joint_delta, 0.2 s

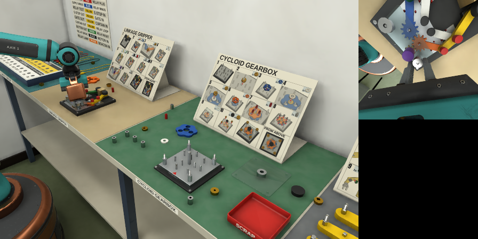R joints 44 -12 118 0 73 89, 393 -321 896, 0 0 -100, 73 -68 1, 24. Base. Camera -473 -1258 1498, 77 39 -50, 44 -90 0

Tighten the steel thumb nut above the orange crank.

R500500500500501546477 B500500500
